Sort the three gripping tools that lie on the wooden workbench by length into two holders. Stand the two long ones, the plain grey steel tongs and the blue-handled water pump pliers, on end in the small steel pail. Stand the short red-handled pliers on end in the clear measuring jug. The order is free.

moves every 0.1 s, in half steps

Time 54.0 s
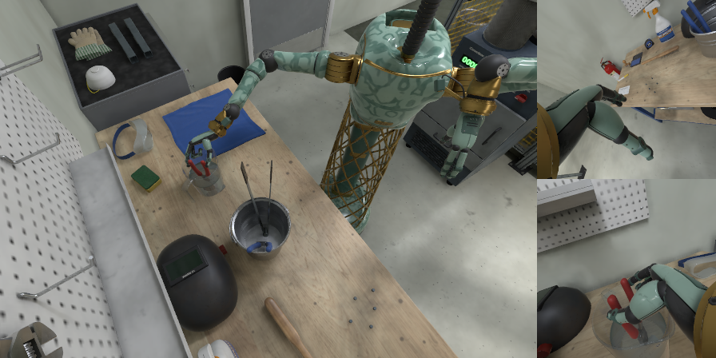C558 R437686379494548412400499506031t514511605i514570606m505537553e497650458 L600640349500600500525500597080t513510603i518411604m503411605e661607380

R503502502t500499500i500501500
R502502504t500498500i500502500
Rt500497500i500502501
Rt500497500i500503501
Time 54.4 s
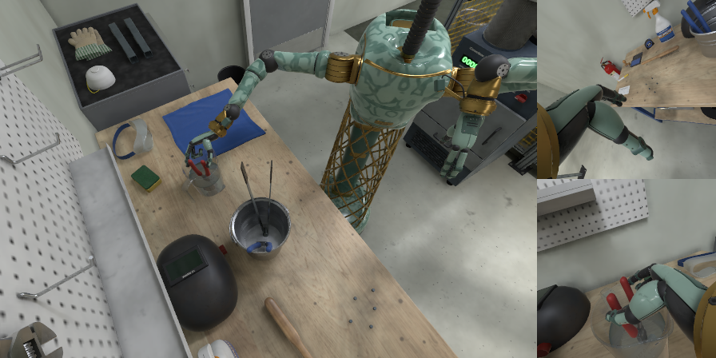C558 R437687380494548413400499506035t515508605i515574606m505537553e497651458 L600640349500600500525500597080t513510603i518411604m503411605e661607380

Rt499487500i499510500m500499503
Rt498488500i499510499m500499506
Ri499508498m500499506
Rt499498499i499502499m500500507
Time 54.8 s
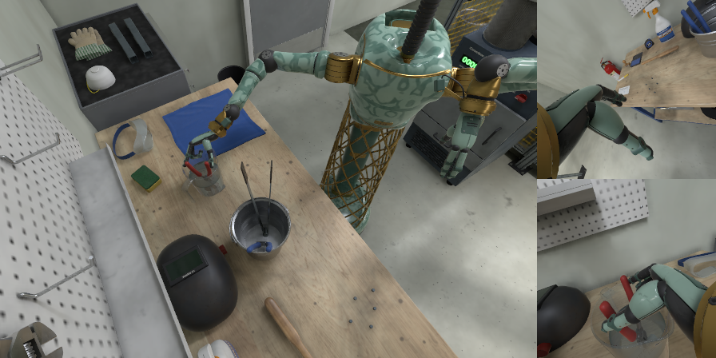C558 R437687380494548413400499506052t513496605i514584606m505536559e497651458 L600640349500600500525500597080t513510603i518411604m503411605e662607380

Rt499505501i499496501m500500504
Rt500516501i500487502m500501500
Rt500525501i500478502m500500497
Rt501522500i501480501
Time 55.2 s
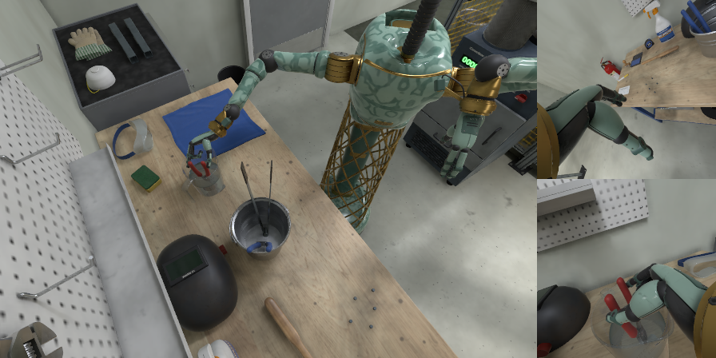C558 R437686380494548412400499506033t514509606i513572608m505537560e497651458 L600640349500600500525500597080t513510603i518411604m503411605e662607380

R503498502t500513499i500488499m500500497
Rt499506499i500493499m500500497
Rt499503500i500497500
Rt499499500i500501500m500500497
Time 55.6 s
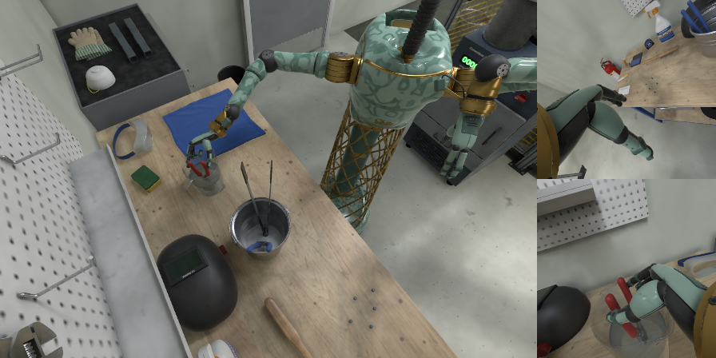C558 R437687380494548412400499506034t513508606i513572607m505537556e497651458 L600640349500600500525500597080t513510603i518411604m503411605e662607380

Rt499499499i500501499
R502484511t499497499i500502499
R503466521t499497499i500504499m500501500
R502448537t500494500i500505500m500500501
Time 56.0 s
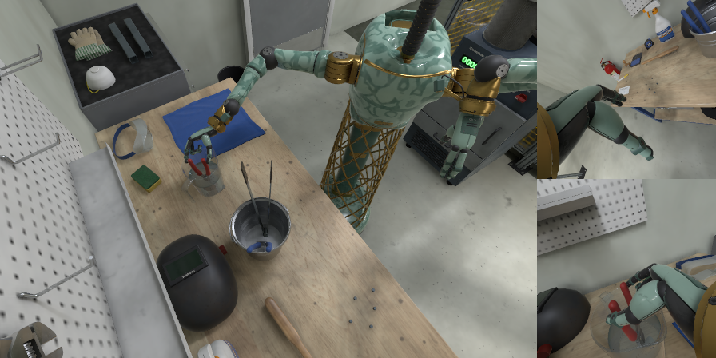C558 R437682382494548413400499506039t512505605i513576606m505537555e497649460 L600640348500600500525500597080t513510603i518411604m503411605e662607380

R500434552500500500500t500494500i500505500m500500502
R498436556t500494500i500504499m500499505
R495450552t500495499i500504499m500500505e513458520
R495462549m500500505e514466516
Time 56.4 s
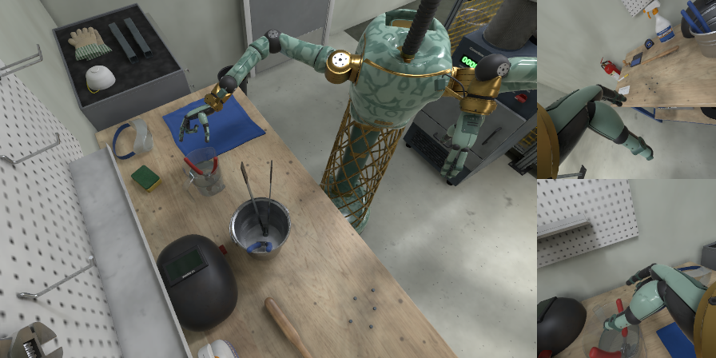C558 R436670394494548413400499506048t513498605i513581606m505536560e501640468 L600640349500600500525500597080t513510603i518411604m503411605e662607380

R491466554e517490525
R488468566m500500502e516524531
R492476561t500499500e513536528
R499490535e506526513
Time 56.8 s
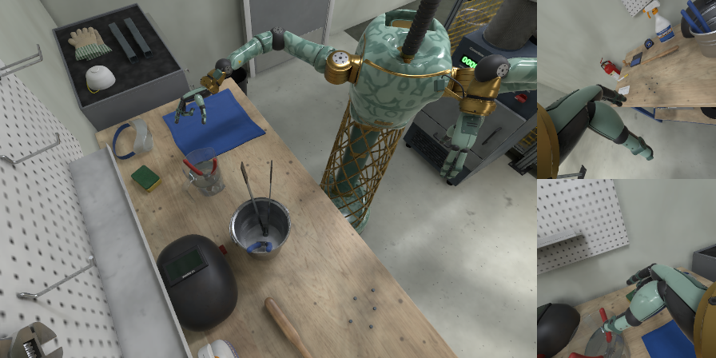C558 R433664406494548413400499507050t513497604i513582605m505536562e505642474 L600640349500600500525500597080t513510603i518411604m503411605e661607380

hold
hold
hold
R503498499
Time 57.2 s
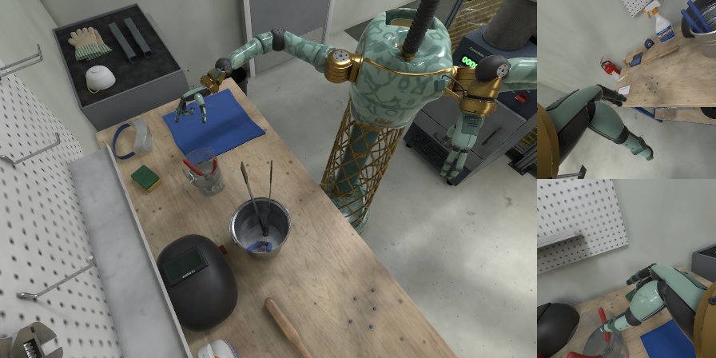C558 R433664407494548413400499506051t512496604i513582605m505536562e505643475 L600640348500600500525500597080t513510603i518411604m503411605e662606380

hold
hold
hold
hold
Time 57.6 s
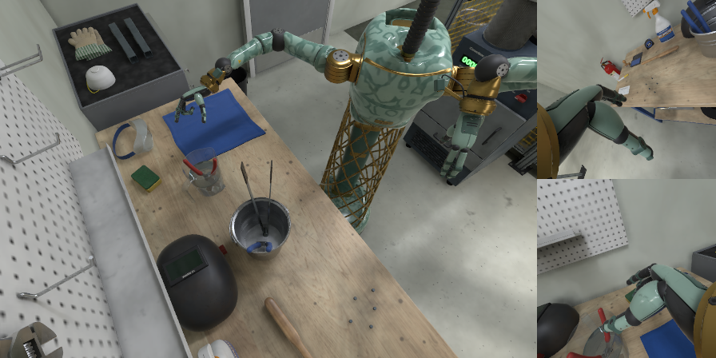C558 R433664407494548413400499506051t512496604i513582605m505536562e505643475 L600640349500600500525500597080t513510603i518411604m503411605e662606380

hold
hold
hold
hold
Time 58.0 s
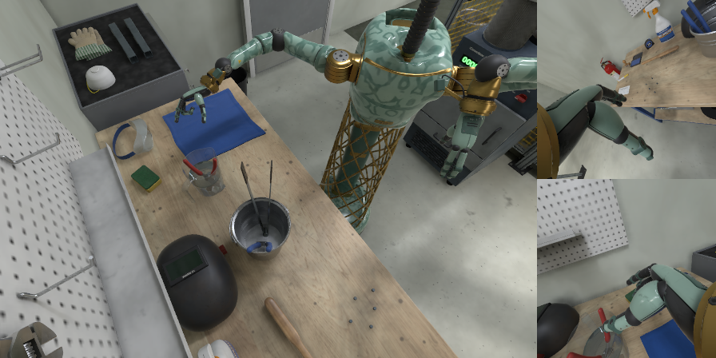C558 R433664407494548413400499506051t512496604i513582605m505536562e505643475 L600640349500600500525500597080t513510603i518411604m503411605e662606380

hold
hold
hold
hold
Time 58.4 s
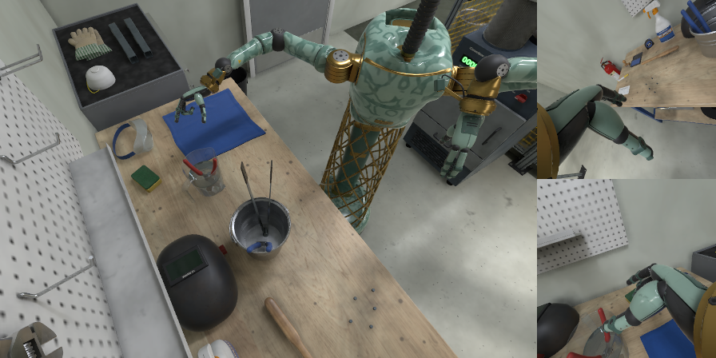C558 R433664407494548413400499506051t512496604i513582605m505536562e505643475 L600640349500600500525500597080t513510603i518411604m503411605e662606380

done
